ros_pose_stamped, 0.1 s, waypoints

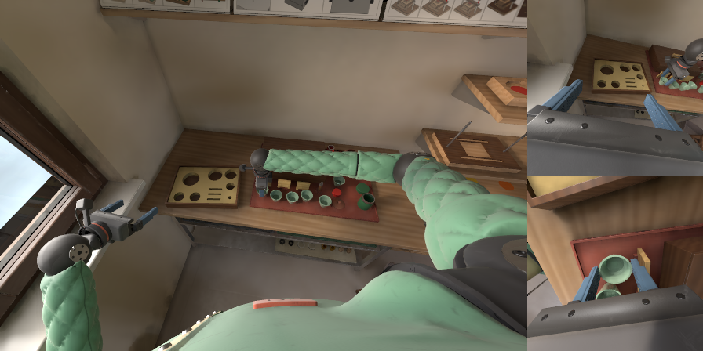R 669 -134 50, 2 -1 -100, 97 -25 2, 55. L 532 295 286, 78 -37 -50, -43 -90 0, 110. Base. Head -13 52. Camera 130 -17 866, 60 -14 -79, -22 -97 0
right_pose: {position: {x: 0.6693, y: -0.1343, z: 0.0498}, orientation: {x: 0.791, y: 0.611, z: 0.005, w: 0.009}}
right_gripper: {position: 0.0550}
left_pose: {position: {x: 0.5315, y: 0.2954, z: 0.2864}, orientation: {x: 0.846, y: -0.193, z: 0.485, w: 0.111}}
left_gripper: {position: 0.1100}
base: {forward: 0.0000, left: 0.0000, turn_left: 0.000}
head: {pan: -0.226, tilt: 0.909}

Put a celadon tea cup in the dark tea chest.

right_pose: {position: {x: 0.6681, y: -0.1340, z: 0.0560}, orientation: {x: 0.792, y: 0.610, z: 0.000, w: -0.001}}
right_gripper: {position: 0.0516}
left_pose: {position: {x: 0.5317, y: 0.2958, z: 0.2863}, orientation: {x: 0.846, y: -0.192, z: 0.485, w: 0.110}}
base: {forward: 0.0000, left: 0.0001, turn_left: 0.001}
head: {pan: -0.224, tilt: 0.908}
